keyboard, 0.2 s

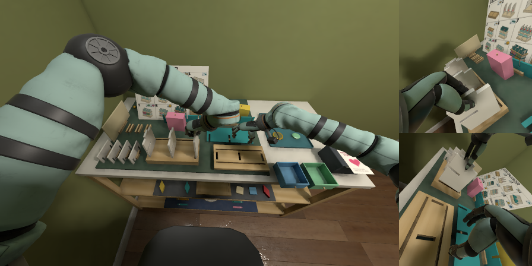R 185 465 367, 0 100 0, -85 -1 53, 54, tips 12 6 104, 17 73 105, 3 73 105. L -20 415 357, 2 97 26, 100 0 -4, 3, tips 12 -31 104, 17 -46 105, 3 -47 105. Base. Camera 1377, 0 76 65, 100 1 0

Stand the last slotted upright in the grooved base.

L> f4 x3
